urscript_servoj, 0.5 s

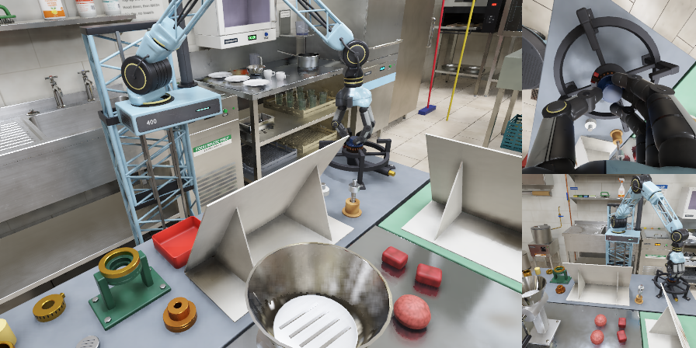R joints -32 42 13 92 -15 43 22, 629 484 126, 8 4 -100, 87 49 8, 31, tips 0 -23 174, 30 13 175, 0 32 180, -30 13 175. Torso joints 581. Camera 1333 -410 587, -72 50 -48, 59 80 -5
servoj([-0.5576, 0.7302, 0.2239, 1.6120, -0.2552, 0.7474, 0.3888])
rq_move(203)
set_thumb([0.000, -0.023, 0.174])
set_index([0.030, 0.013, 0.175])
set_middle([0.000, 0.032, 0.180])
set_ring([-0.030, 0.013, 0.175])
set_torso([0.581])

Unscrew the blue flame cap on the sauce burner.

servoj([-0.3479, 0.7905, 0.4933, 1.5873, -0.4194, 0.8041, -0.4487])
rq_move(228)
set_thumb([0.000, -0.006, 0.168])
set_index([0.030, 0.012, 0.175])
set_middle([0.000, 0.010, 0.174])
set_ring([-0.030, 0.012, 0.175])
